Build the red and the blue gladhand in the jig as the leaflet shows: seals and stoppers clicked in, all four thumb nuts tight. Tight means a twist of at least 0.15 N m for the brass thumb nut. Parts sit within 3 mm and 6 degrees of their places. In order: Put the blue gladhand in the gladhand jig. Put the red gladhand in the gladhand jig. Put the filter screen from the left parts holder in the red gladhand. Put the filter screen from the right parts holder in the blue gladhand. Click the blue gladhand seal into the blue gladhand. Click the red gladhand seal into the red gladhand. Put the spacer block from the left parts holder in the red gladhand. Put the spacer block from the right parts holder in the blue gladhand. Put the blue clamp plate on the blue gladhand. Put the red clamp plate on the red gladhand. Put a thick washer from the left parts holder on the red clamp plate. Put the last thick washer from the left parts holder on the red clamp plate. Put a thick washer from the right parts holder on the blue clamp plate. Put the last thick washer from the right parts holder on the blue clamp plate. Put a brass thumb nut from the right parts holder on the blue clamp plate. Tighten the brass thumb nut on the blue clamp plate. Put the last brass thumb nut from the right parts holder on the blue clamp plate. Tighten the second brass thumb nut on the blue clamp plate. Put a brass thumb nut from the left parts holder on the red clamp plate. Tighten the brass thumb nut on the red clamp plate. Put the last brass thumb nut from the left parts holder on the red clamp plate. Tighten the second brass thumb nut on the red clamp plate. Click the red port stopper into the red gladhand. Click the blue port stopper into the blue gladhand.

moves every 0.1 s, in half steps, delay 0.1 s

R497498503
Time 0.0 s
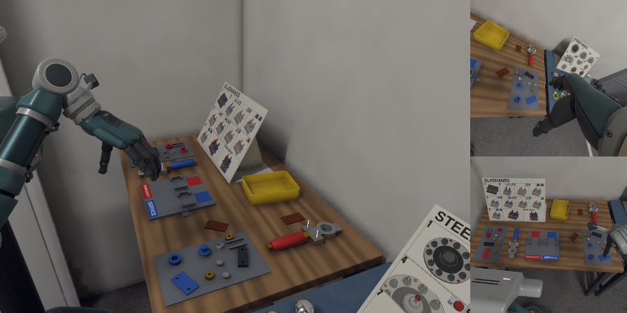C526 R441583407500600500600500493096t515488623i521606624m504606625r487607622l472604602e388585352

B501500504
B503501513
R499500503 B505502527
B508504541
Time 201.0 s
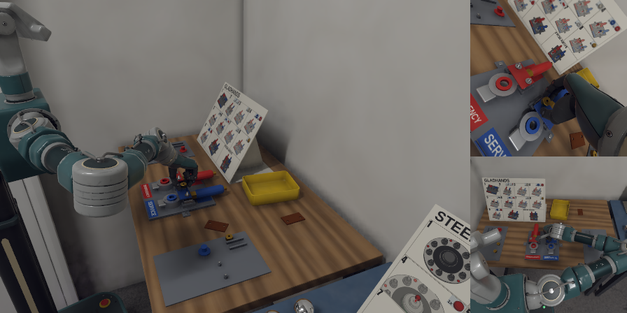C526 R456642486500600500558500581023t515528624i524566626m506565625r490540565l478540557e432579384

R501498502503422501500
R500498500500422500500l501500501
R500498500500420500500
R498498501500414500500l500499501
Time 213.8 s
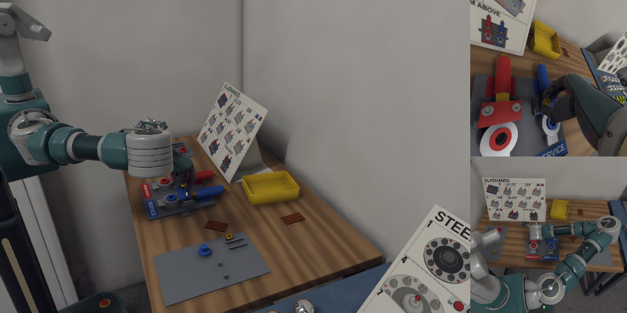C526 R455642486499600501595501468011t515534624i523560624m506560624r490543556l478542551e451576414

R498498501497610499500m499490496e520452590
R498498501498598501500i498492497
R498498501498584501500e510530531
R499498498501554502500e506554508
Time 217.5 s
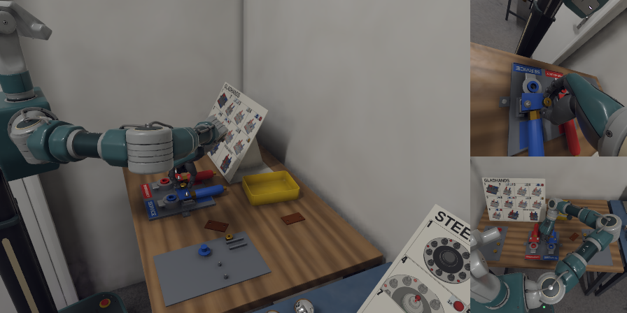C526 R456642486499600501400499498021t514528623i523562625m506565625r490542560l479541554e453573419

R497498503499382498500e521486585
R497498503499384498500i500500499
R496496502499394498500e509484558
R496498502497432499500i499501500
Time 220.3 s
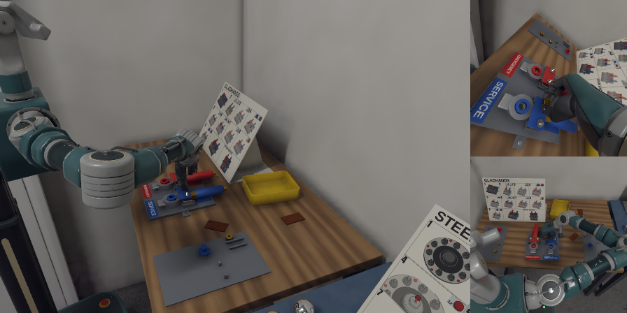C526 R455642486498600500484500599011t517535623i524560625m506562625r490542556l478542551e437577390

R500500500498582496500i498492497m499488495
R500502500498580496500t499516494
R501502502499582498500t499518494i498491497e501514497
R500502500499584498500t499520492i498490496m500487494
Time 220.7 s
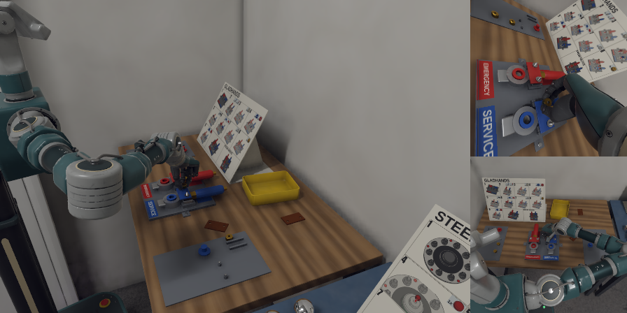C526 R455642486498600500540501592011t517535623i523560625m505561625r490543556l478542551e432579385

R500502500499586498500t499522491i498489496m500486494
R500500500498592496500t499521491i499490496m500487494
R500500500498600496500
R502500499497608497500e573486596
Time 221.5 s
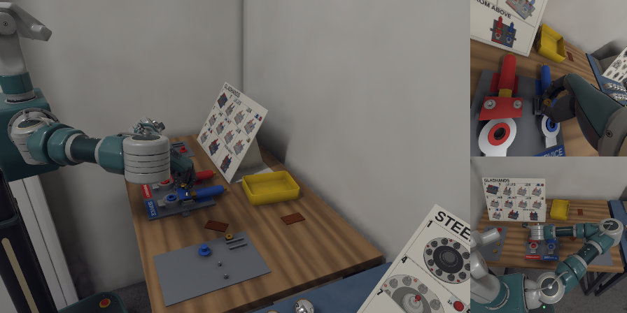C526 R456642487499600501595501468011t516534623i524558624m507560625r490543556l478542551e453577416

R497500499497616499500t499523491i498493498m499487494e526458605
R497498499497602499500e514446579
R497498499497590499500
R496498500500568500500t500521492i498495498m499488494e507540521
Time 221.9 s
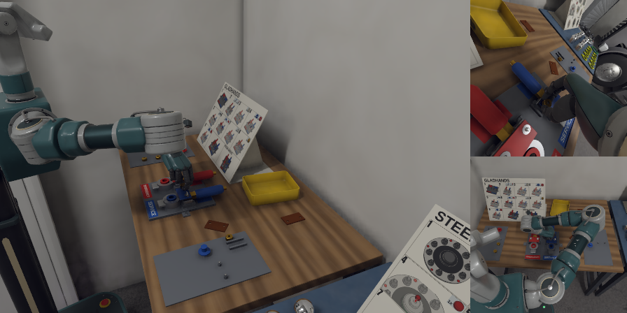C526 R456642487500600500556500417011t515534623i524558624m506561625r490543556l478542551e456571431

R496498500501538502500t499517494i499497499m499489495r500501500e505554497
R497500499501512502500t500517494i499495498
Ri499495498
hold
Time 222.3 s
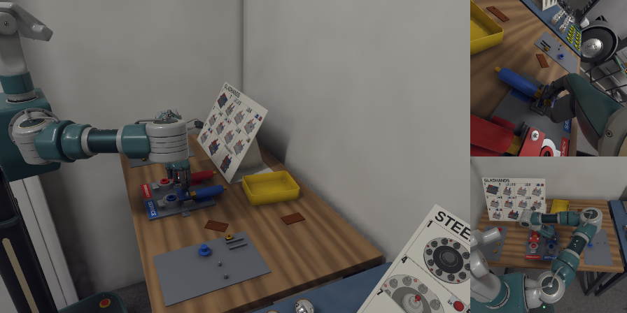C526 R456642486499600500534500406011t515533624i524558624m506561625r490543556l478542551e457577433

Rt500519493m500488494
Rt500511497i499497499m500493497
R496498500500494500500t500501500i500499500m500499500
R496498500500470500500t500499500i500501500m500501500e498486490
R496500500500430500500t500499500i500502500m500502500
R496500500500398500500t499499500i500502500m500503500e488478450
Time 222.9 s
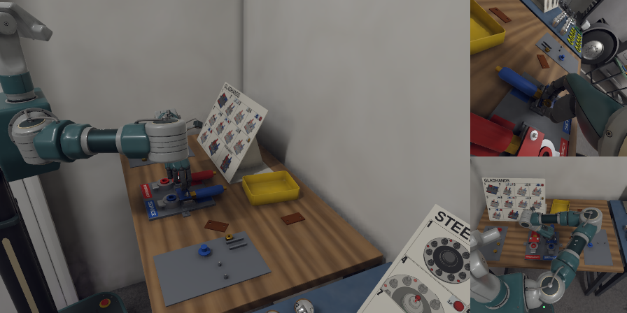C526 R456642486499600500541500409014t516532624i524559624m506562626r490543556l478542551e457576433

R496500500500384500500t499498500i500503500m500503500
R497498499500380500500t499499499i500502500
R498498501500380500500t499499499e461498386
R498498501499380498500
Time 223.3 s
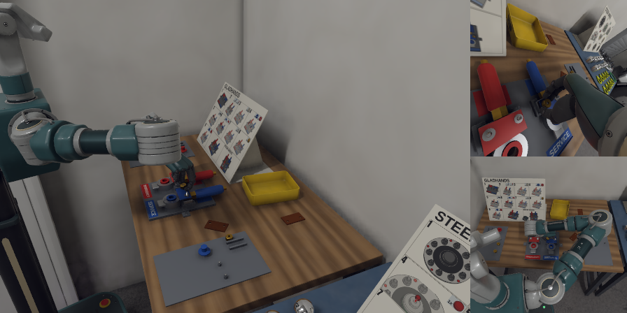C526 R456643486499600500591501459020t515529624i524562624m506565625r490543556l478542551e454573420

R496498502499380498500
R496498500502382499500
R496496500502390499500t500501500
R496496502502400499500
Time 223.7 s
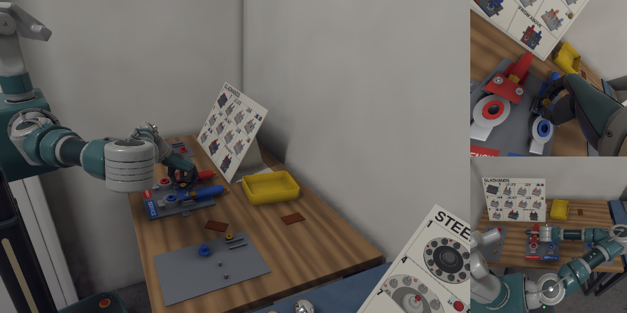C526 R456643486498600498593502537021t515528623i524562624m506565625r490543556l478542551e442576397

R497496503502408499500i500501500r500499502l500499501
R498496501502412499500
R498496501504416498500l500500501e477500478
R498496501504416498500r500500502l501500501
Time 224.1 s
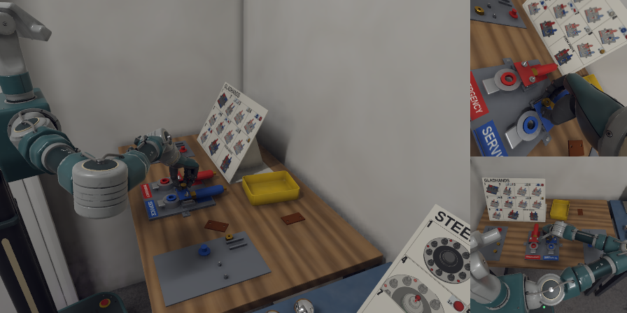C526 R456643486499600498553502585020t515529623i524563625m506565625r490542557l478541551e433580386

R498496501502418499500l501500501
R498498501502416499500r500499502l500500501
R499498503503412501500l500500502
R499498503501406502500i500499500
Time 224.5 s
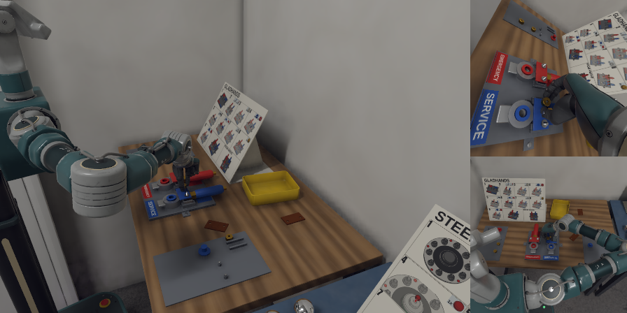C526 R456642486501600499491501600021t515529623i524564625m506565625r490542560l478541553e435578388

R498496501500396500500
R496498502500388500500l501499500
R496498502500384500500
R496500502498382501500i500498500
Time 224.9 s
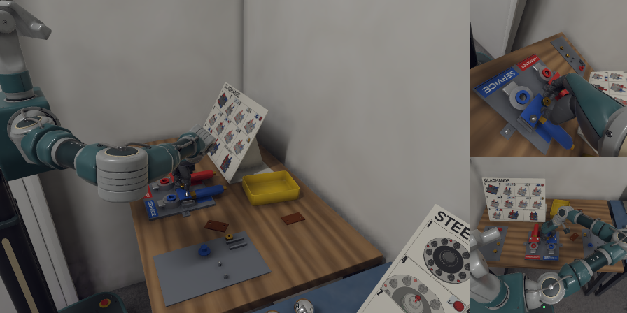C526 R456642486501600500435500576021t515529623i524565625m506565625r490541560l478541554e443577398

R496498502498382501500i500499500e549494596
R496500502498382501500
R496498502497382499500e533478595
R496500502497382499500
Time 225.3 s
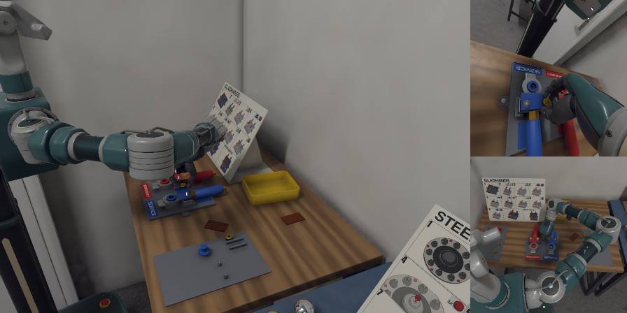C526 R456642486500600501400500506020t515529623i524563625m506565625r490541560l479540554e452577416

R496498502497382497500t500499501i500501500r500500502l500500502e518480578
R496498502497384499500i500502500l500500503
R498498501497414497500m501500500r500500503l500500503
R498500501497458499500
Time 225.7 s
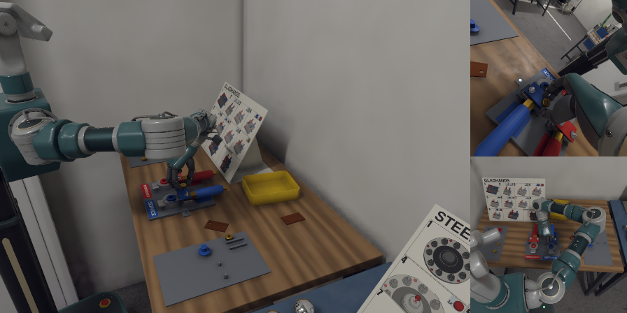C526 R455642486499600501433500426022t515528624i524564625m506565625r490541562l478540556e457573433

R499500498499490498500r500500502l500500502e500492504
Rr500500502
hold
R496500502
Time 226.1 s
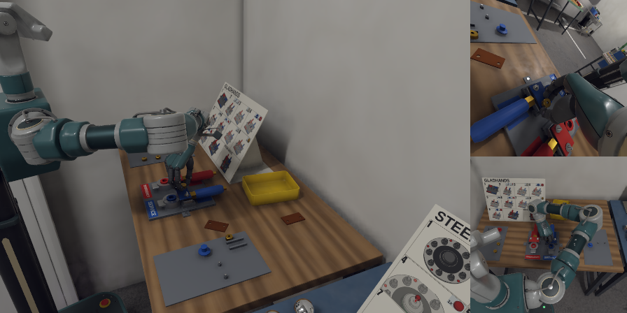C526 R456642486500600500440500420022t515528624i524565625m507565625r490541564l478540558e457572434

Rt500504500i500497500m500496500r500499501l501499501
R496500502499502498500t500505500m500495500
R496500502500504500500t500505500i500496501m500495500
R498498501500506500500t500501499i499500500m500498499
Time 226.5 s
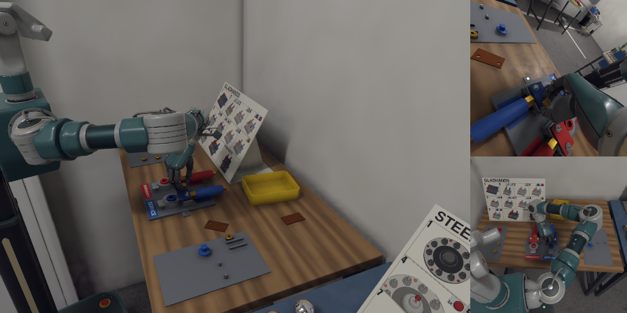C526 R455642486500600500440500420017t515531624i524563625m507563626r490540566l479539560e457572434

R498498501500508500500t501511496i499497498m499495497r500500498l500501498
R497500499500512500500t502517494i498493497m499491496r500500497l501500497
R497500499500528500500t502521493i499491497m499489495r500500497l501500497
R497498499501564497500t502520492r500500497l501500497
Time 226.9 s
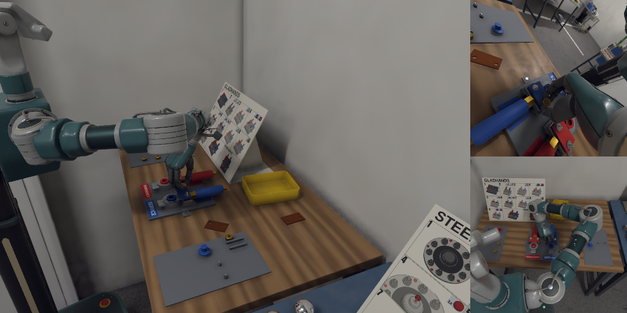C526 R456642486500600500436500423013t515534623i523561624m506561625r490540564l479539558e457572433

R497498499501596497500t503522492i499491497m500490496r500500497e491508451
R498498496502614499500t503523491i498490496m500489495r500500497l500500498
R498498496502616499500r500500497l500500498e478510418
R498498496502616499500t504526489i497488496m499487494l500501498
